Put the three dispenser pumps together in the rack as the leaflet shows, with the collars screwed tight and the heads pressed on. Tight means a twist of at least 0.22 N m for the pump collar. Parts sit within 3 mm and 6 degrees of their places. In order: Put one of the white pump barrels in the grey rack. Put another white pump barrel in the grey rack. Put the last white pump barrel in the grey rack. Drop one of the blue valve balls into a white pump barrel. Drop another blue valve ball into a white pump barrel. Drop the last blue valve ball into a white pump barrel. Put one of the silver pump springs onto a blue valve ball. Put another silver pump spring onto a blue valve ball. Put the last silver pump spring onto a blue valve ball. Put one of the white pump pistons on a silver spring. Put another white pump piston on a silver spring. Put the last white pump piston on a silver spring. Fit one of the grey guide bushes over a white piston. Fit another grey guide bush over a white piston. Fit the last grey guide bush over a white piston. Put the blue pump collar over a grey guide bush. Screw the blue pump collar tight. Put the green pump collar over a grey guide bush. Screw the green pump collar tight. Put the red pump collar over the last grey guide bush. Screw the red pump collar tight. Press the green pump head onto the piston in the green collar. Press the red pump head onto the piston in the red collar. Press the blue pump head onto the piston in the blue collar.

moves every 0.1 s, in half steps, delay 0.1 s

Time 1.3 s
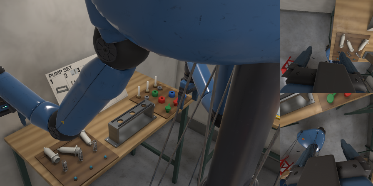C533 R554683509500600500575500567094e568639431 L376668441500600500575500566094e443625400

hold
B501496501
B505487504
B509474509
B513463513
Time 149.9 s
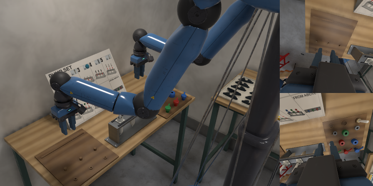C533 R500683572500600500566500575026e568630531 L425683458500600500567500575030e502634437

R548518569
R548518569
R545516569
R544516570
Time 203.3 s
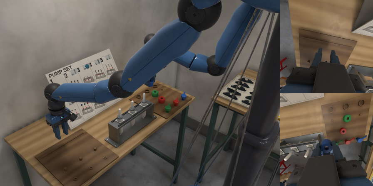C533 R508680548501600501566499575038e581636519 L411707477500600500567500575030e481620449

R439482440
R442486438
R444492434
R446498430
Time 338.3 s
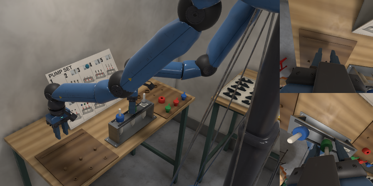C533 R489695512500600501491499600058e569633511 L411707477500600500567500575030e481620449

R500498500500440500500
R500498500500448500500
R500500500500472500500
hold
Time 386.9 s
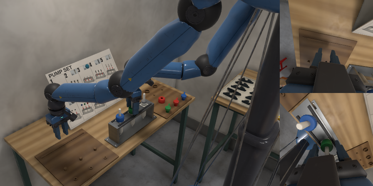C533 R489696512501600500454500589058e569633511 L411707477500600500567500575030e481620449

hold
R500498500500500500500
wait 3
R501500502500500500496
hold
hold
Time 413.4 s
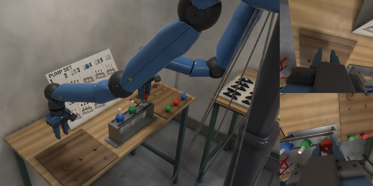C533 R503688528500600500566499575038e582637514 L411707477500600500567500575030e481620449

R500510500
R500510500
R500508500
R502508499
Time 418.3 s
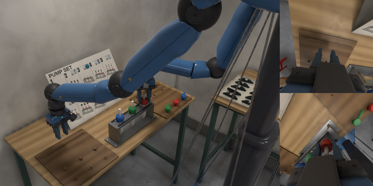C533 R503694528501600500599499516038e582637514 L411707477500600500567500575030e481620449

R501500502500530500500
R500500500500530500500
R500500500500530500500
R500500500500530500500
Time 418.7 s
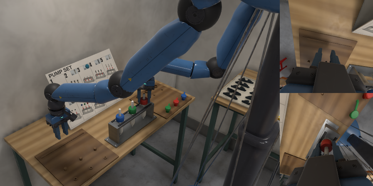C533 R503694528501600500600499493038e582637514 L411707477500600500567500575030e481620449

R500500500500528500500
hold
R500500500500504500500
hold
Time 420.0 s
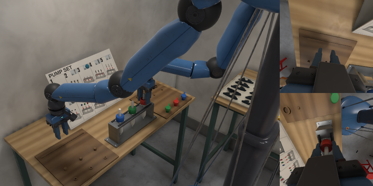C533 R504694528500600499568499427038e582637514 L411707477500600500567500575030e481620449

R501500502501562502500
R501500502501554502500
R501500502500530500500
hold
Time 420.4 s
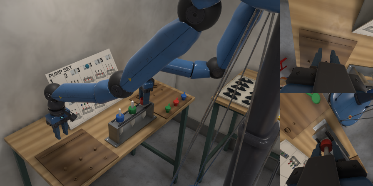C533 R504694528500600499533500406038e582637514 L411707477500600500567500575030e481620449

hold
R500500500500500500520
hold
hold
hold
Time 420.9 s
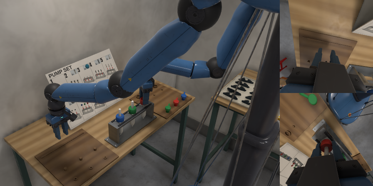C533 R504694528500600499532499405049e582637514 L411707477500600500567500575030e481620449

hold
hold
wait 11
R500500500500492500500
R500500500500470500500
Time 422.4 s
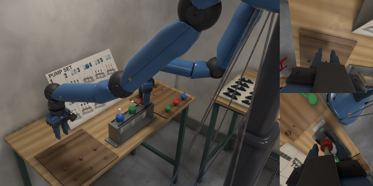C533 R504694528500600499533499405058e582637514 L411707477500600500567500575030e481620449

R502498499500448500500
R502498499500440500500
R500500500500440500500
R500500500500440500500
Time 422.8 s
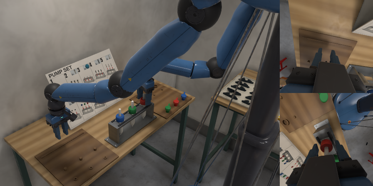C533 R504694528500600499566499425058e582637514 L411707477500600500567500575030e481620449

R500500500500440500500
R501500502500438500500
R501498502500438500500
R502498499500440500500
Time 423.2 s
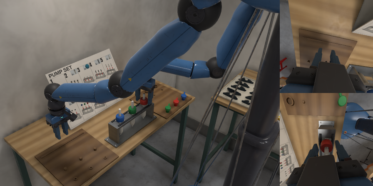C533 R504694528501600499593499462058e582637514 L411707477500600500567500575030e481620449

R502500499500440500500
R500500500500440500500
R500500500500440500500
R500500500500440500500
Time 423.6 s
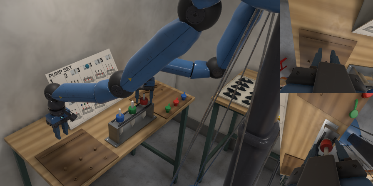C533 R504694528501600500600499508058e582637514 L411707477500600500567500575030e481620449

R502500499500440500500
R502498499500440500500
R500498500500440500500
R500500500500440500500
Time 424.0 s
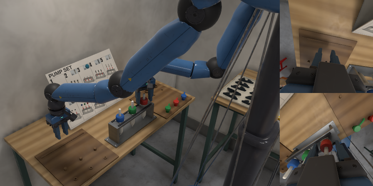C533 R504694528501600500586499552058e582637514 L411707477500600500567500575030e481620449

R500500500500440500500
R500500500500438500500
R500500500500438500500
R500498500500440500500
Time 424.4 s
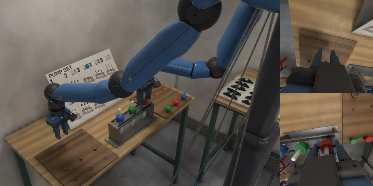C533 R504695528501600500553499585058e582637514 L411707477500600500567500575030e481620449

R500498500500440500500
R499500498500440500500
R500500500500440500500
R500500500500440500500
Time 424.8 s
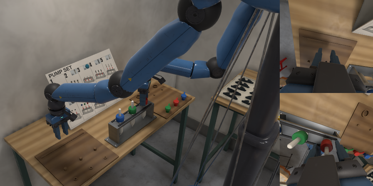C533 R503694528500600501510499600058e582637514 L411707477500600500567500575030e481620449

R502500499500440500500
R502500499500448500500
R501498502500470500500
hold
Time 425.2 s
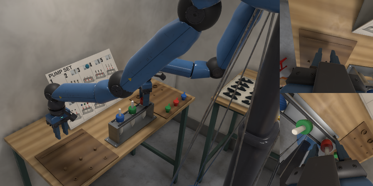C533 R504695528500600501469499595058e582637514 L411707477500600500567500575030e481620449

hold
R500500500
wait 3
R500500500500500500496
hold
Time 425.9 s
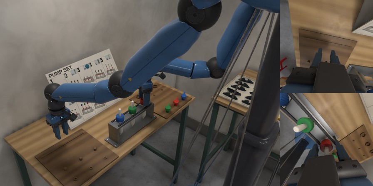C533 R504694528500600501468499595058e582637514 L411707477500600500567500575030e481620449

hold
R502498499500500500496
hold
R500500500500500500496
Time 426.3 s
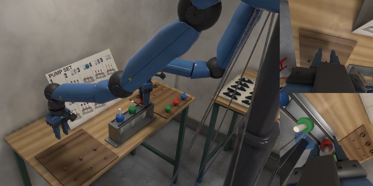C533 R504694528500600501468499595050e582637514 L411707477500600500567500575030e481620449

hold
R500500500500500500496
hold
R500500500500500500496
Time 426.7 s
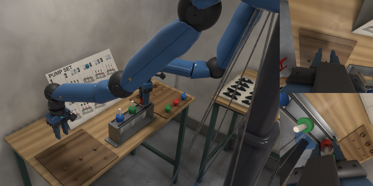C533 R503694528500600501468500595042e582637514 L411707477500600500567500575030e481620449

hold
R500498500500500500496
hold
hold
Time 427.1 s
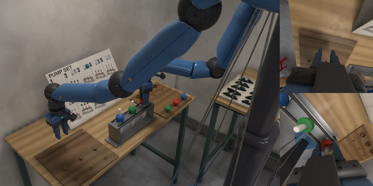C533 R503694528500600501468500595038e582637514 L411707477500600500567500575030e481620449

hold
hold
hold
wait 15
R500500500500510500500
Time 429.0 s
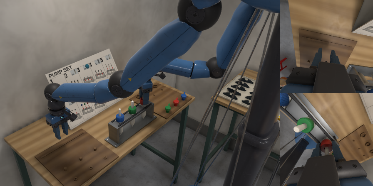C533 R503694528500600501468500595038e582637514 L411707477500600500567500575030e481620449

R500500500500540500500
R501500502500566500500
R501500502500576500500
R500500500500578500500
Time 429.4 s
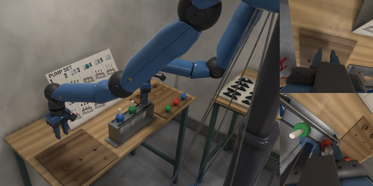C533 R503694528501600500502500600038e582637514 L411707477500600500567500575030e481620449

R500500500502578499500
R500500500500578500500
R501500502500580500500
R503500500500580500500
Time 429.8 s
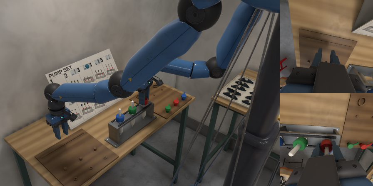C533 R503695528501600500558500581038e582637514 L411707477500600500567500575030e481620449

R503500500500578500500
R502500499502578499500
R502500499502578499500
R502500499500578500500
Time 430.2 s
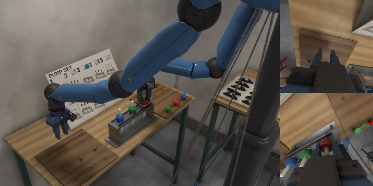C533 R503695528501600500594499534038e582637514 L411707477500600500567500575030e481620449

R502500499500578500500
R502500499500578500500
R500500500500578500500
R500500500500578500500
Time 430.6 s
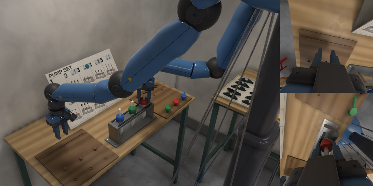C533 R504695528500600499597499475038e582637514 L411707477500600500567500575030e481620449

R500500500500578500500
R500500500500578500500
R500500500500578500500
R500500500500578500500
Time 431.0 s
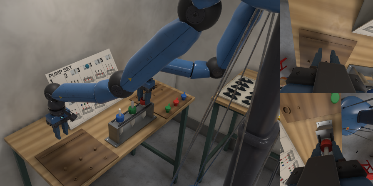C533 R504695528500600499566499425038e582637514 L411707477500600500567500575030e481620449

R502498499500568500500
R502498499500540500500
hold
hold
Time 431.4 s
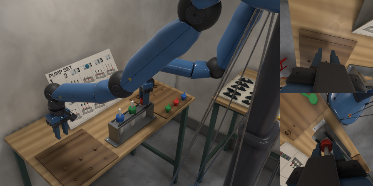C533 R504695528500600499532499405038e582637514 L411707477500600500567500575030e481620449

R502500499500500500520
hold
hold
hold
R500498500
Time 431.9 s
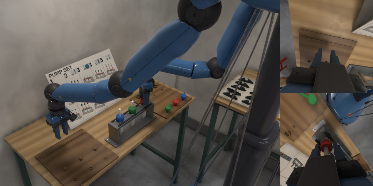C533 R504695528500600499532499405058e583637514 L411707477500600500567500575030e481620449

hold
hold
hold
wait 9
R500500500500492500500
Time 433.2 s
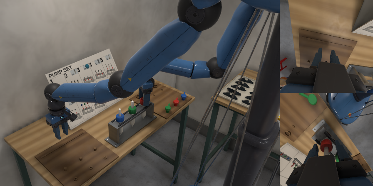C533 R504695528500600499532499405058e582637514 L411707477500600500567500575030e481620449

R500500500500470500500
R500500500500448500500
R502498499500440500500
R502498499500440500500
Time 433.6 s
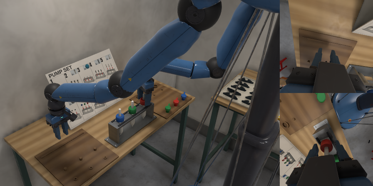C533 R504695528500600499561499421058e582637514 L411707477500600500567500575030e481620449

R500500500500440500500
R500500500500440500500
R500500500500440500500
R500500500500440500500
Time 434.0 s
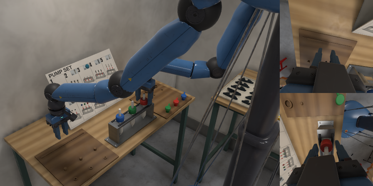C533 R504695528500600499590499456058e582637514 L411707477500600500567500575030e481620449

R500500500500440500500
R500498500500438500500
R500498500500438500500
R500500500500440500500
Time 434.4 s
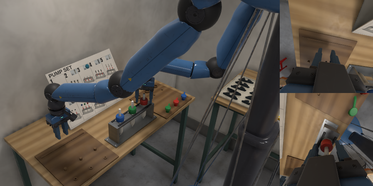C533 R503695528501600500600499502058e582637514 L411707477500600500567500575030e481620449

R503500500500440500500
R503498500500440500500
R500500500500440500500
R500500500500440500500
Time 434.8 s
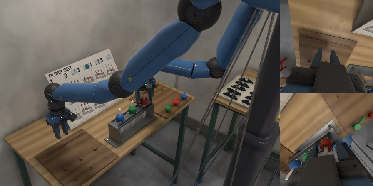C533 R504695528501600500589499546058e582637514 L411707477500600500567500575030e481620449

R500500500500440500500
R500500500500440500500
R500500500500440500500
R500498500500440500500
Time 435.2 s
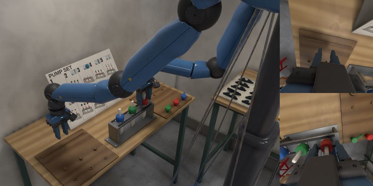C533 R503695528501600500559499581058e582637514 L411707477500600500567500575030e481620449

R500498500500440500500
R500498500500440500500
R500500500500440500500
R500500500500440500500
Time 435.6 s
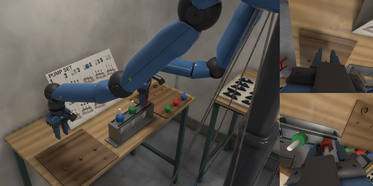C533 R503695528500600500516499599058e582637514 L411707477500600500567500575030e481620449

R500500500500438500500
R500500500500438500500
R500500500500448500500
R500498500500472500500
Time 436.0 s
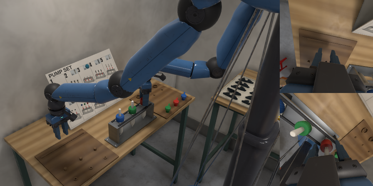C533 R503695528500600501472500596058e582637514 L411707477500600500567500575030e481620449

R502498499500492500500
hold
hold
R500500500
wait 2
R500500500500500500496
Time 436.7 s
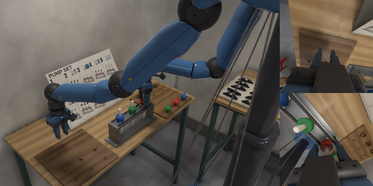C533 R503695528500600501469500595058e582637514 L411707477500600500567500575030e481620449

hold
hold
hold
R500498500500500500496
hold
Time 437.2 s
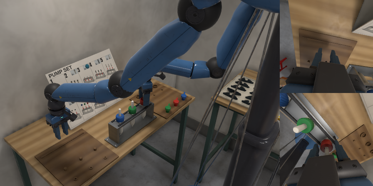C533 R503695528500600501468500595050e582637514 L411707477500600500567500575030e481620449

R500500500500500500496
hold
R500500500500500500496
hold
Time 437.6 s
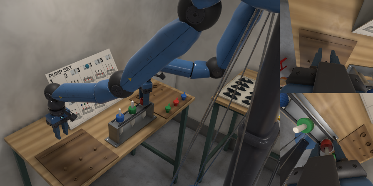C533 R503695528500600501468500595042e582637514 L411707477500600500567500575030e481620449

R500498500500500500496
hold
R500500500500500500496
hold
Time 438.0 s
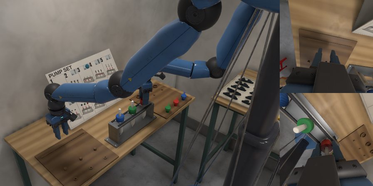C533 R503695528500600500468500595038e582637514 L411707477500600500567500575030e481620449

hold
hold
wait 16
R500498500500510500500
R500498500500540500500
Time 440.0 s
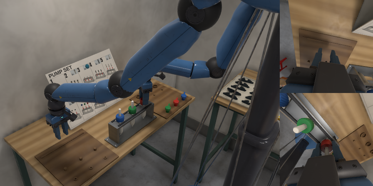C533 R503695528500600500469500595038e582637514 L411707477500600500567500575030e481620449

R500500500500566500500
R500500500500576500500
R501500502500578500500
R501500502500578500500
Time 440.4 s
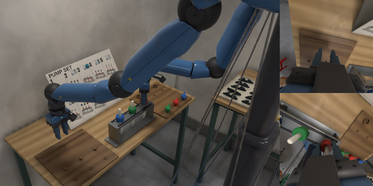C533 R503695528501600500518500598038e582637514 L411707477500600500567500575030e481620449

R500500500500578500500
R500500500500578500500
R500500500500578500500
R500500500500578500500
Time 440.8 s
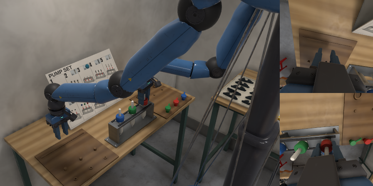C533 R503695528501600500570500571038e582637514 L411707477500600500567500575030e481620449

R500500500500578500500
R502500499500578500500
R502500499500578500500
R502500499500578500500
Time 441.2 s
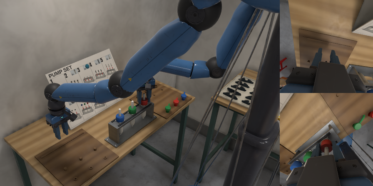C533 R503695528501600499598499519038e582637514 L411707477500600500567500575030e481620449

R500500500500578500500
R500500500500578500500
R502500499500578500500
R502500499500580500500
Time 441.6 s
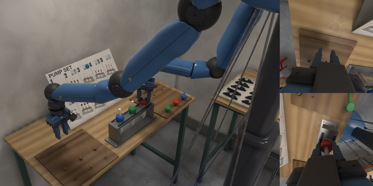C533 R504695528500600499592499461038e582637514 L411707477500600500567500575030e481620449

R500500500500578500500
R500500500500578500500
R500500500500578500500
R500500500500568500500
